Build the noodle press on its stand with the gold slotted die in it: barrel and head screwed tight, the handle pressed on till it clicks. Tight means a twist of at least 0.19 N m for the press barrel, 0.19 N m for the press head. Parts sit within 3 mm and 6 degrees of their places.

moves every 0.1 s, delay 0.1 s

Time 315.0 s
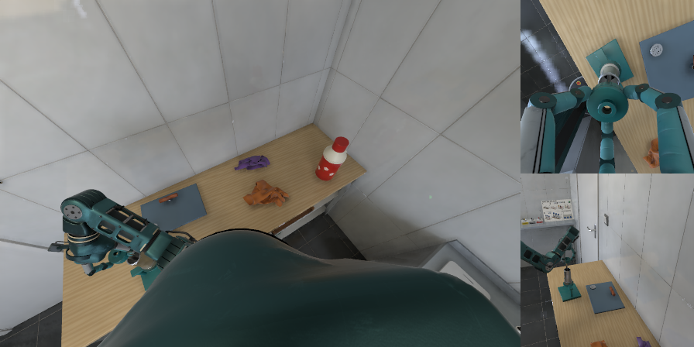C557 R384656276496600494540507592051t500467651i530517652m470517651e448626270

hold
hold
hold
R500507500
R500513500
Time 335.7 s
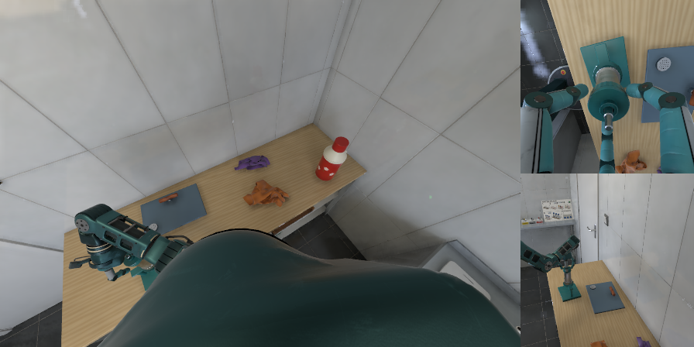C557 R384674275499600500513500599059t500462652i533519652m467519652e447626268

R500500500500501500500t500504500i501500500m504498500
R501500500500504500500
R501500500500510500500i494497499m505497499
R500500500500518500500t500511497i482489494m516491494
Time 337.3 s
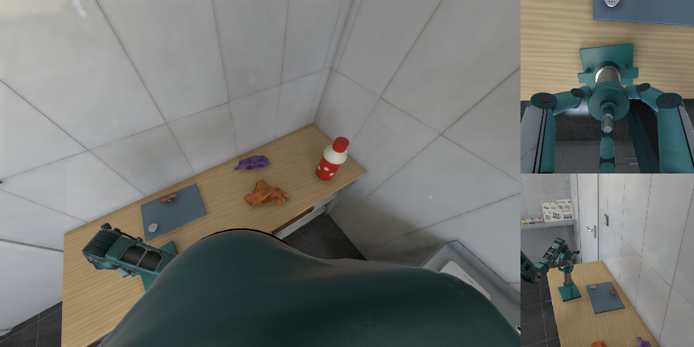C557 R384674275500600500600500500051t500467651i531518652m472516652e462637257

R502500501500503499500t500511497i485491495m514491495
R502500501500505499500t500501500i499500500m501500500
R502500500500505500500t500499500i501500500m499500500
R502500500500502500500t500499500i501501500m499500500
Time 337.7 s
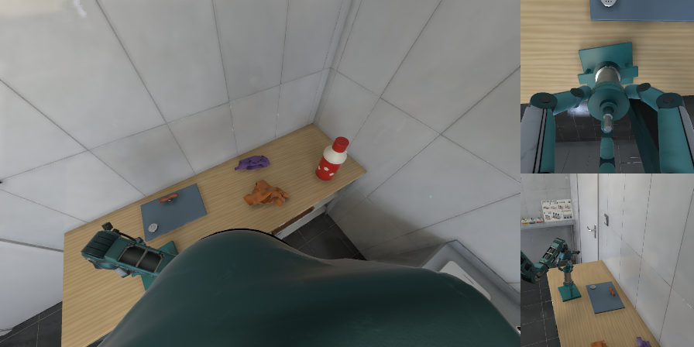C557 R384674276500600500600500495054t500466652i532519652m470517652e462637257

R502500501500492499500t500499500i501501500m499501500
R501500501500480499500t500498500i502501500m498501500
R501501500500466500500t500496500i503502500m494503500
R501500500500455500500t500495500m495503500
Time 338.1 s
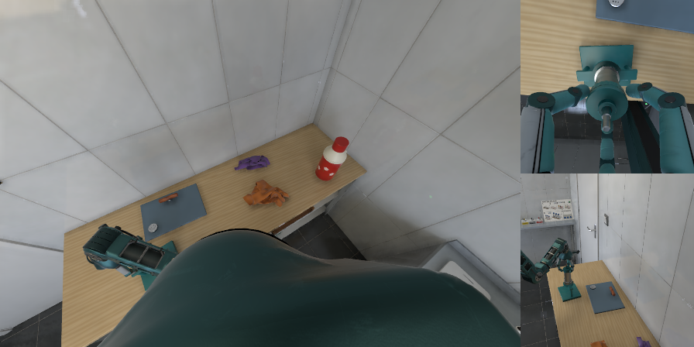C557 R384674276500600500599500514059t500462652i534520652m469518652e461637258

R500499500500451500500
R499500500500450500500
R499500501500450500500
R499499501499452500500
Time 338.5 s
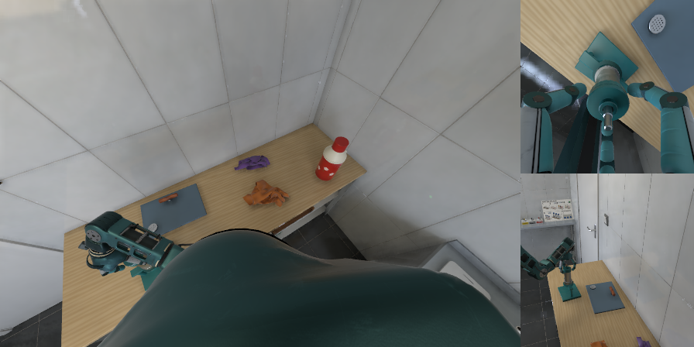C557 R384675275500600501563499578066t500458652i536521652m464521652e456633263

R499499500499463500500
R500500500500476500500
R500500500500489500500
hold
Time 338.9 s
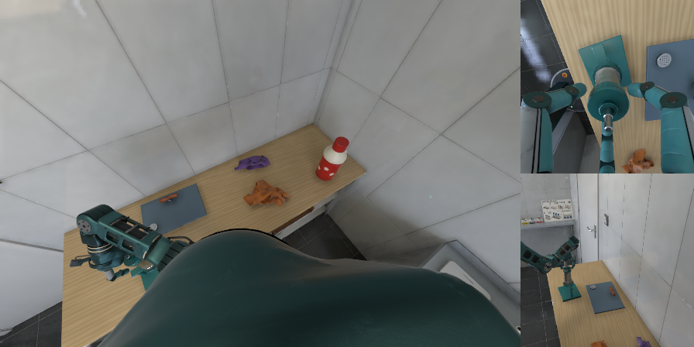C557 R384674275499600500519500598066t500458652i536521652m464521652e449627267

R500499500500500500500
hold
R500500500t500502500i498499500m502499500
R500500500500497500500t500505500i496498500m504498500
R500500500500495500500
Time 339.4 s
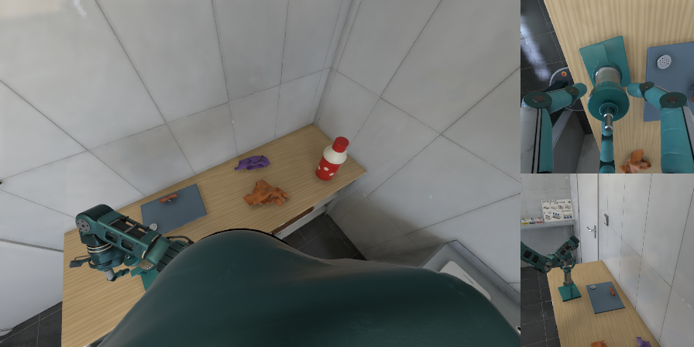C557 R384674275499600500517500599065t500459652i535520652m465520652e448627268

R500500500500495500500t500505500i496498500m504498500
Rt500505500i496498500m504498500
R500500500500501499500t500501500i499500500m501500500
R500500500500504499500t500505499i491495498m508495498
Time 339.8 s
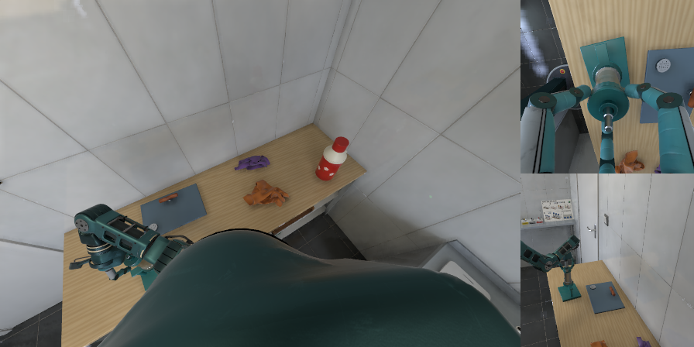C557 R384674275499600500512500599055t500465652i532519653m469518652e447626268

R501500500500510500500t500515495i480488492m519489492
R501500500500518500500t500523491i470483486m529483486
R501500500500531500500
R501500500500544500500
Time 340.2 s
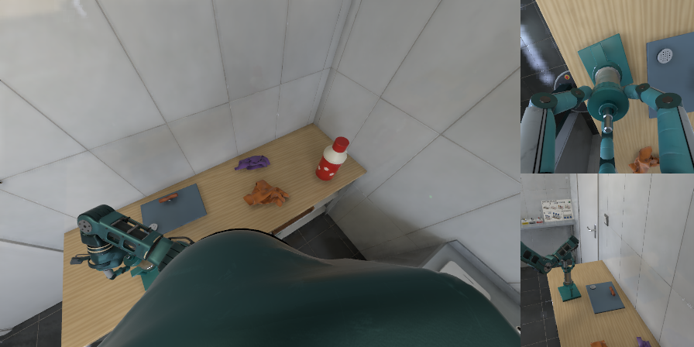C557 R384674275500600500533500594051t500467652i530517652m471517652e449628267

R501500500500549500500
R501500500500550500500
R502500500501550500500
R502500500501548500500
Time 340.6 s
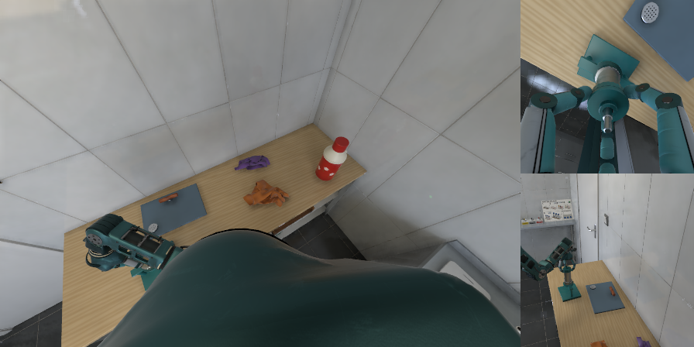C557 R384675276501600500588500548051t500467652i530517652m471517652e458634262

R502500500500537501500
R502500500500524501500
R502500500501512500500
hold
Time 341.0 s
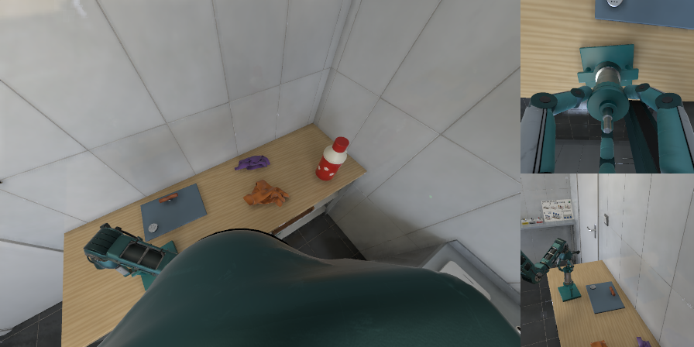C557 R384675276499600500600501501051t500467652i530517652m471517652e462637258

hold
R502500500500503499500t500516494i478487491m521488491
R502500500500506499500t500506499i492495498m507496498
R502500500500505500500t500499500i501500500m499500500
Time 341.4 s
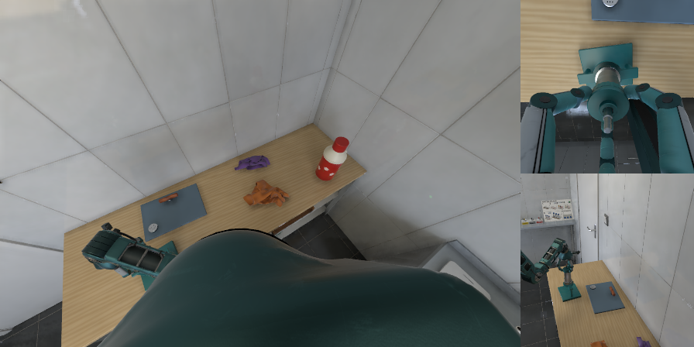C557 R384675276500600500600500497051t500467652i530518652m471517652e462637257

R502500499500501500500t500499500
R502500500500492499500t500499500i501501500m499501500
R501500500500480499500t500499500i501501500m498501500
R501500500500466500500t500496500i504502500m496503500
